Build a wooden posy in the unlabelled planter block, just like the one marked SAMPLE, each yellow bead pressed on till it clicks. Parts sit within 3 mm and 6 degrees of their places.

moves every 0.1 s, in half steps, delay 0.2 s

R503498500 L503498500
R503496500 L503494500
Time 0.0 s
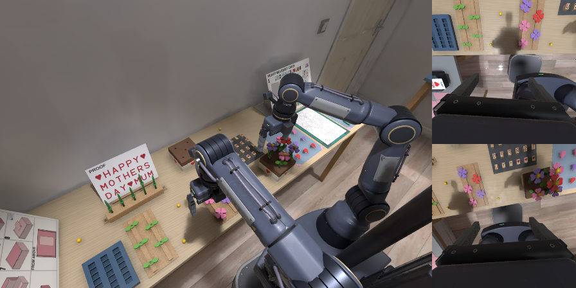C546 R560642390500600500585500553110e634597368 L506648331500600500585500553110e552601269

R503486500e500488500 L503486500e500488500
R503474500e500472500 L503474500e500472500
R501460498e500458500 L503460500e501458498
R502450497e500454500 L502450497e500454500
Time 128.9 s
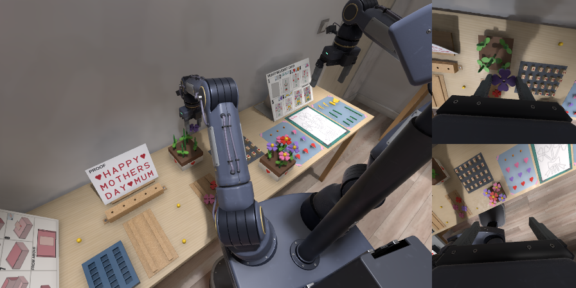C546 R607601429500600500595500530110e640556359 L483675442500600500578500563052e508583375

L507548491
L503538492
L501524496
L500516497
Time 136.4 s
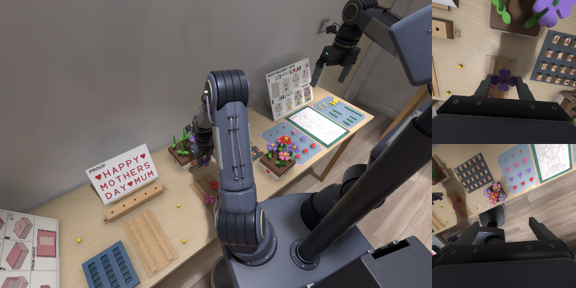C546 R607601429500600500595500530110e639556359 L495692408501600500573500568052e512571364

L435438561502504501500
L434440562
L431438563e483526525
L431438563500502500500
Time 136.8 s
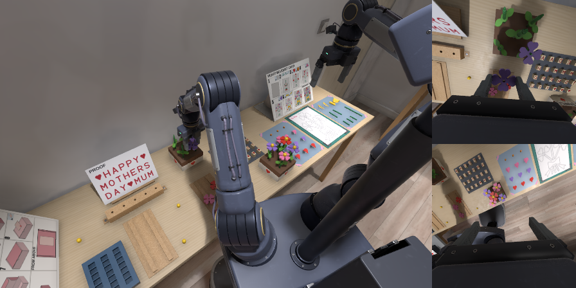C546 R607601429500600500595500530110e640556359 L482679421501600500575500566052e507572364

L431442566500504500500
L427452568500504500500
L434480562500504500500
L445520551502504501500
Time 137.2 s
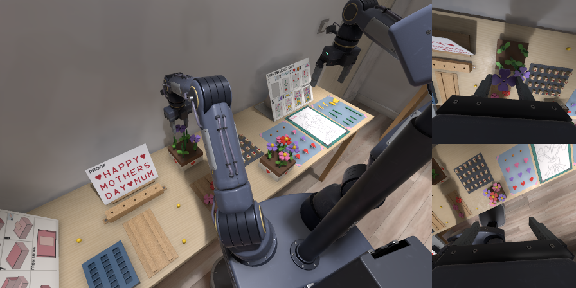C546 R607601429500600500595500530110e640556359 L467667435501600500576500565052e502579369

L464544533502504501500
L483544515
L496530505
L501518498
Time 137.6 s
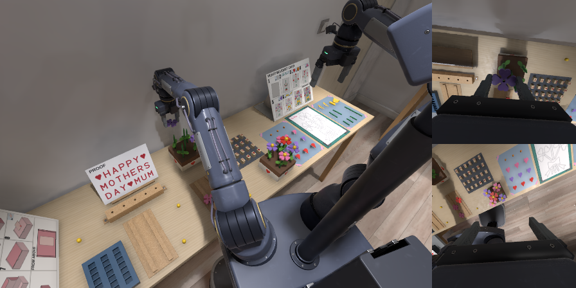C546 R606601429500600500595500530110e640556359 L457671445501600499578500563052e495592378

L502508497
hold
hold
hold
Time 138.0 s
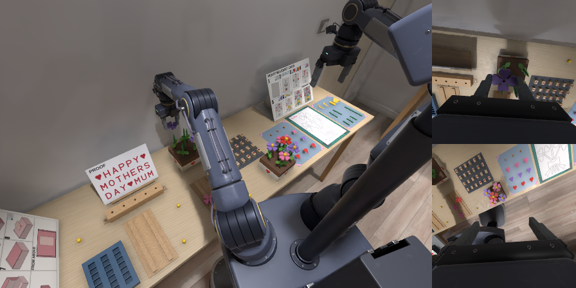C546 R606601428500600500595500531110e640556359 L457675445500600500578500563052e495594379

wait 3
L502520494
L506540489
L509552489
L507548491
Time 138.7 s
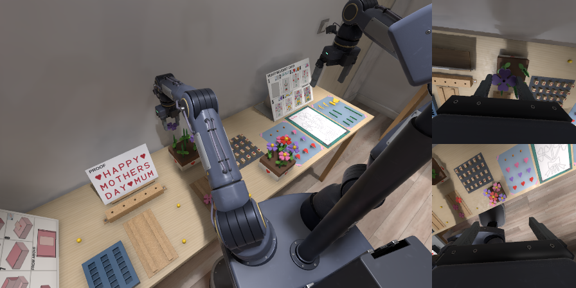C546 R606601429500600500595500530110e640556359 L458677444500600500578500563052e495595379

L505538494
L502524497
L501516498
L501514498
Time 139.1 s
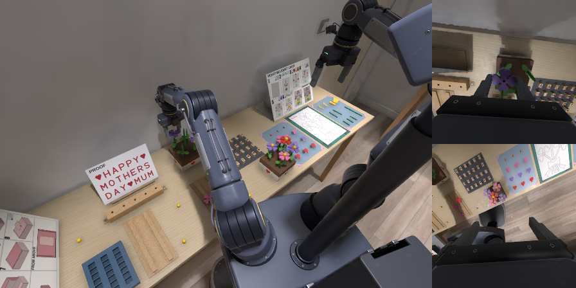C546 R606601429500600500595500530110e640556359 L459687443500600500578500563052e494597380

L501512498
L501512498
hold
L500502497
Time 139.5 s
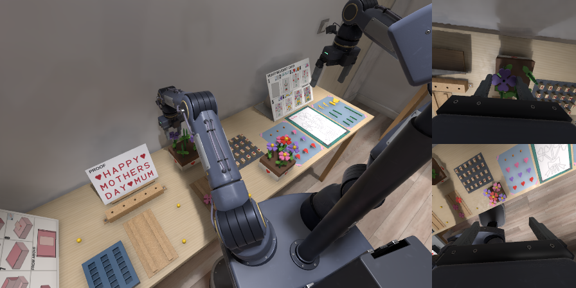C546 R606601429500600500595500530110e640556359 L459690443500600500578500563052e494598381

hold
hold
L501498498500500500514
L501498498500500500511
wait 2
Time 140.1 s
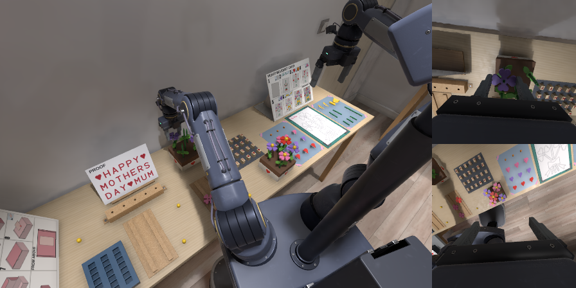C546 R606601429500600500595500530110e640556359 L459690443500600500578500563052e494599381

L500496497
L500476497
L501452496
L506422492500498500500
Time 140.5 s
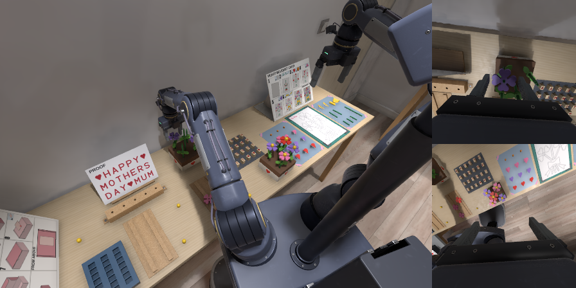C546 R606601429500600500595500530110e640556359 L459690443500600500578500563063e494599381

L513406483500496500500
L529418459500492500500
L546450434500492500500
L554494421500492500500
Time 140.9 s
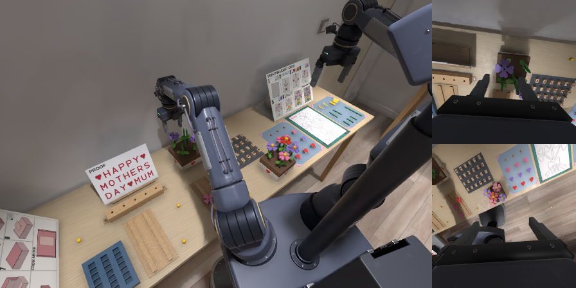C546 R606601429500600500595500530110e640556359 L460674441500600500576500564063e496591377

L557528417500494500500
L555550419498494499500e528464471
L557558420498494499500
L556560422500494500500
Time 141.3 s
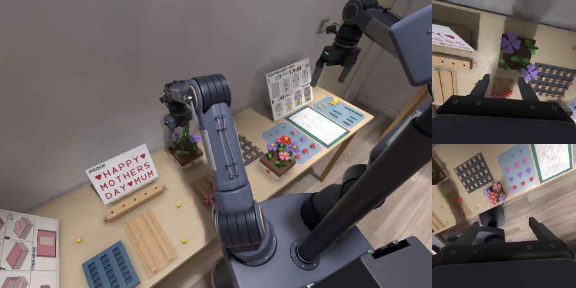C546 R607601428500600500595500530110e640556359 L470673427500600501573500568063e502576366

L557560420500496500500
L557558420500496500500
L556558422500496500500
L552556424500496500500
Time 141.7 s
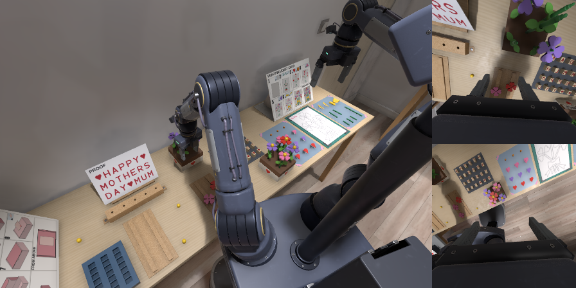C546 R607601429500600500595500530110e639556359 L483687409500600500570500571063e506571362

L554560421498496499500
L555560423500496500500
L555560423500496500500
L550560430500496500500
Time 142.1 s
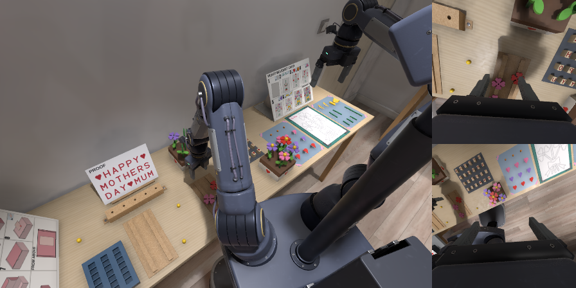C546 R607601429500600500595500530110e639556359 L493700394500600500568500573063e508570362

L541556441500496500500
L526548460500496500500
L514538478500496500500
L505522494
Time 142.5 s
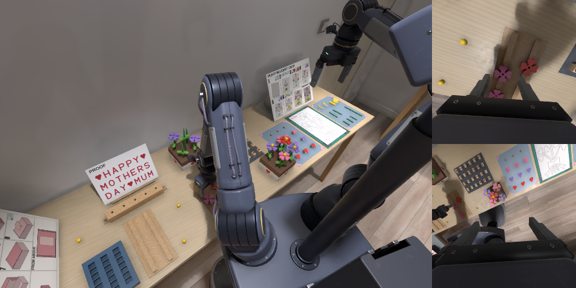C546 R607601429500600500595500530110e639556359 L503712380500600500566500575063e509575368

L500512497
hold
hold
hold
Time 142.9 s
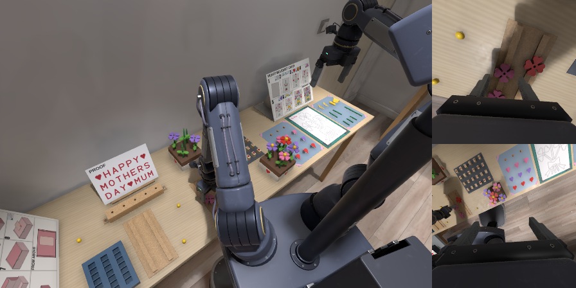C546 R607601429500600500595500530110e639556359 L504716379500600500565500576063e507580372

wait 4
L501512498
L503526500
L503534500498500499500
L501536498
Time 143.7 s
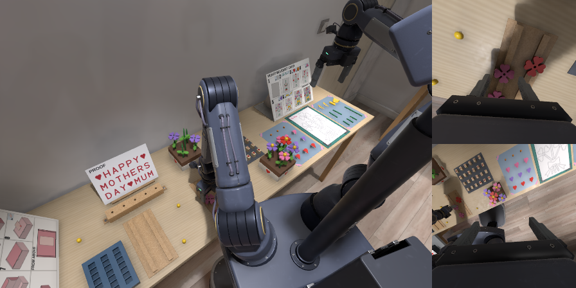C546 R607601428500600500595500530110e639556359 L504718379500600500565500576063e507581373

L502530497
L500524497
L501514498
L501508498
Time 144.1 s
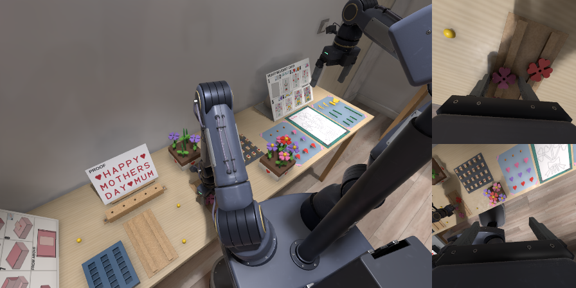C546 R606601429500600500595500530110e639556359 L504725379500600499565500576063e505587378

hold
hold
hold
L500498497500500500483
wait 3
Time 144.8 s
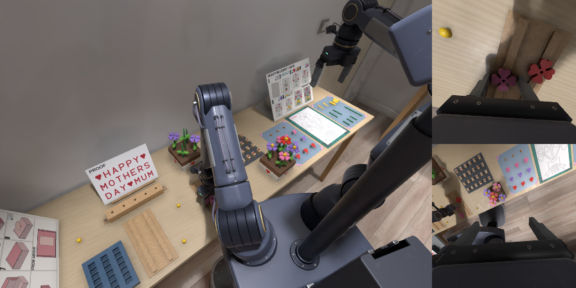C546 R607601429500600500595500530110e639556359 L504727379500600499565500576063e504590379

hold
hold
L499488502
L495470506500502500500
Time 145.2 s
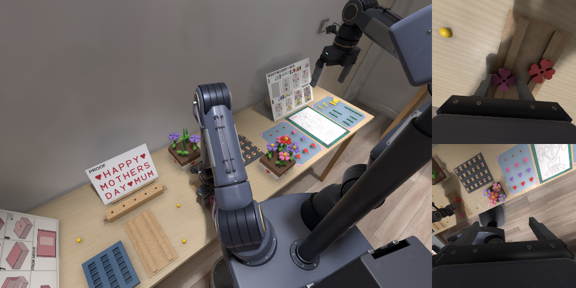C546 R607601429500600500595500530110e639556359 L504726379500600499565500576052e504589379

L484450521502504501500
L468436541500506500500
L456428560500506500500
L453426567500504500500
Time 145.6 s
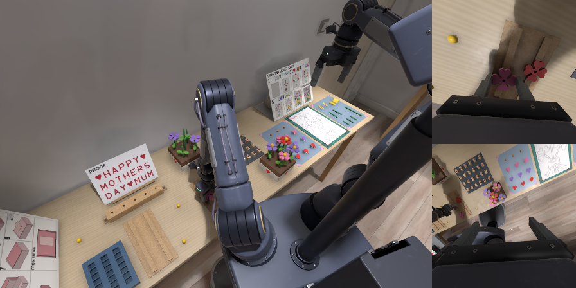C546 R607601429500600500595500530110e639556359 L502719382500600500566500575052e505584376

L453428567500506500500
L452426569500506500500
L450428568502506501500
L451428566502506501500
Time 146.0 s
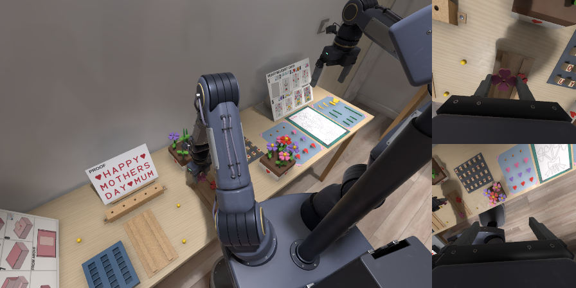C546 R607601429500600500595500530110e639556359 L493704396501600500570500572052e507575367

L451430566500506500500
L452428569500506500500
L452428569500506500500
L452428569502506501500
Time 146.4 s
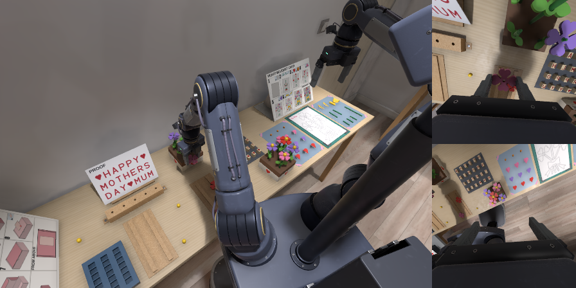C546 R607601429500600500595500530110e639556359 L483690410500600500572500569052e505572363

L453434564502506501500
L454440563500506500500
L465462549500506500500
L478492531500506500500
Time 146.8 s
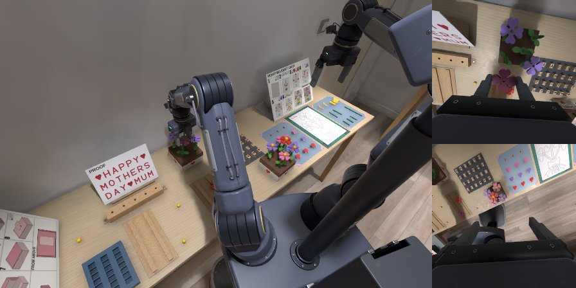C546 R606601429500600500595500530110e640556359 L473676424500600500575500566052e503574364

L490510513
L498512503
hold
L501502498
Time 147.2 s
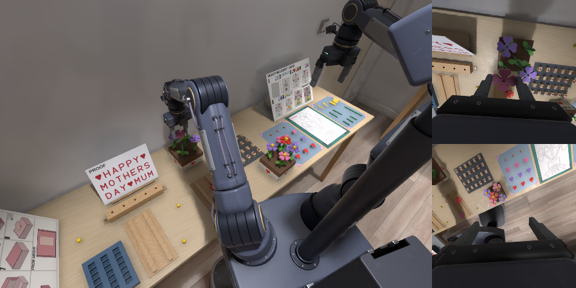C546 R606601429500600500595500530110e640556359 L469674430500600499577500563052e500579368

hold
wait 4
L505520494
L509540489
L511554486
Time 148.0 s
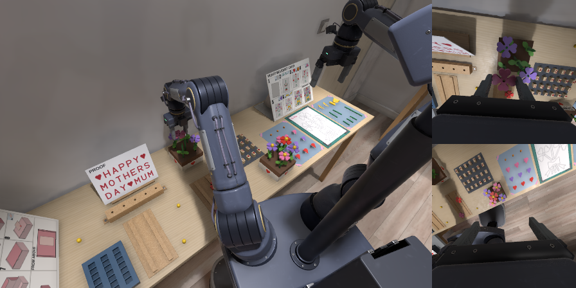C546 R606601429500600500595500530110e640556359 L469675430500600500577500563052e500579369

L509548489
L506538492
L502524497
L501516498
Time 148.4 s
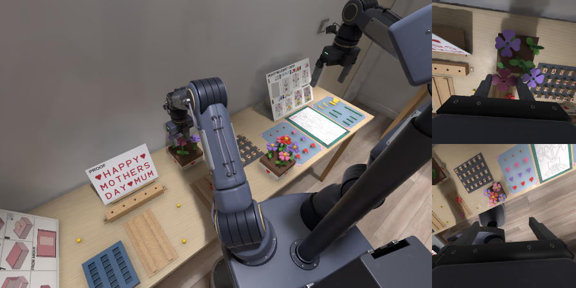C546 R606601429500600500595500530110e640556359 L470685428500600500577500563052e500581371

L501514498
L501514498
L500512497
L500506497
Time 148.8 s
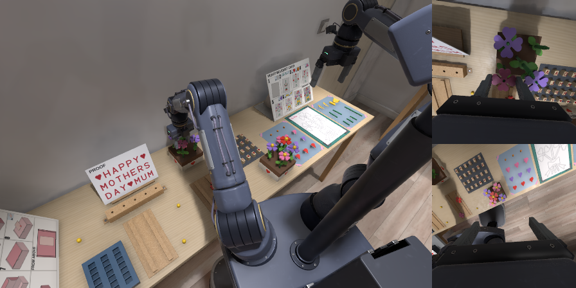C546 R606601429500600500595500530110e640556359 L471689428500600500577500563052e500583372

hold
hold
L501498498502502501514
L501500498502502501511
L501498498500500500500
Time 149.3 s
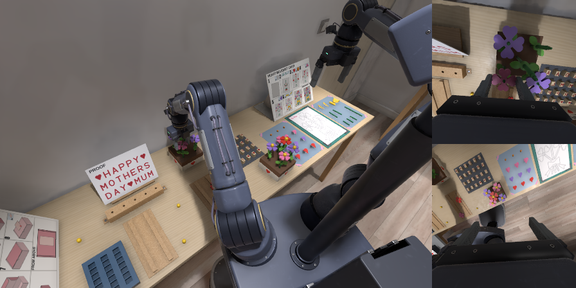C546 R606601429500600500595500530110e640556359 L470690428500600500577500563052e499584373

hold
hold
hold
L500496497
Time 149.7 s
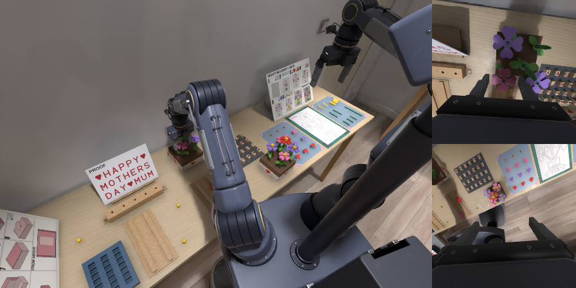C546 R606601429500600500595500530110e640556359 L471690428500600500578500563066e499584373

L500478497500498500500
L495458494500494500500
L478456476502482501500
L455470450500472500500
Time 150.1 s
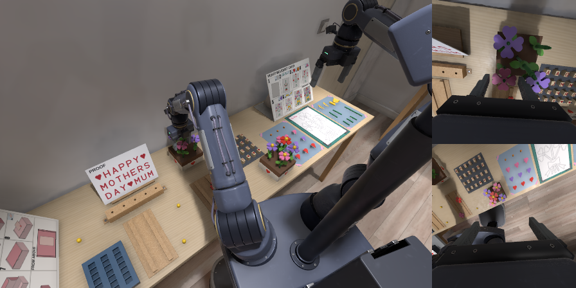C546 R606601429500600500595500530110e640556359 L470689428500600500577500563063e499583373

L434490428500468500500
L423506417501472498500e468488473
L419516412500474500500e464496475
L418520413500474500500e460502477
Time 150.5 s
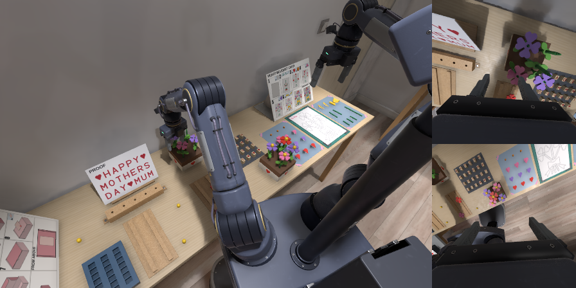C546 R607601428500600500595500531110e640556359 L463683420500600500566500575063e497578366

L421522413500474500500
L421520413500472500500
L422520414500472500500
L418520413499470502500
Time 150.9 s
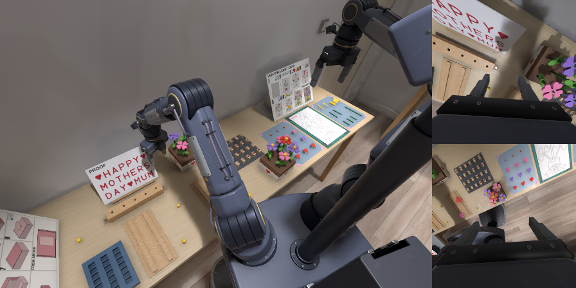C546 R606601429500600500595500530110e639556359 L445687403500600501551499586063e489578361

L421520416499470502500
L421522413500470500500
L421522413500472500500
L421520413500472500500
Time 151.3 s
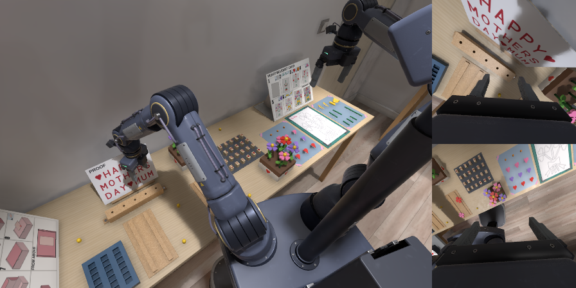C546 R606601428500600500595500530110e639556359 L429691385500600500532500595063e480580356

L423520417502472501500
L421520413500470503500
L422522414499470502500
L421520413500470500500
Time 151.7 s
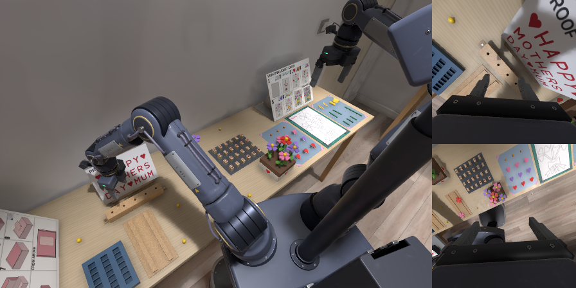C546 R606601428500600500595500530110e639556359 L412696368500600500512500599063e469586351

L422522414500474500500
L421522413500474503500
L424528418500474503500
L424536418500472500500
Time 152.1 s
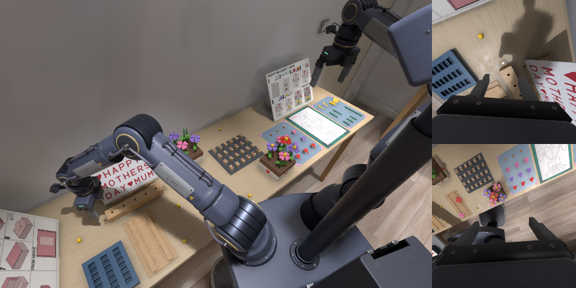C546 R606601428500600500595500530110e639556359 L395701351500600500491500600063e458596345

L437548431500470500500
L454552449502470501500
L475546473500478503500
L491536488499486502500
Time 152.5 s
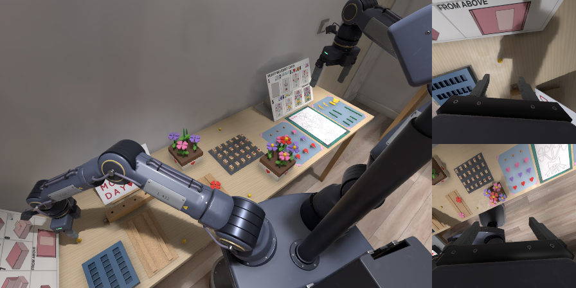C546 R606601428500600500595500530110e639556359 L380709335500600500471500596063e448611337

L500520497
L501510498
L503502500502500501500
hold
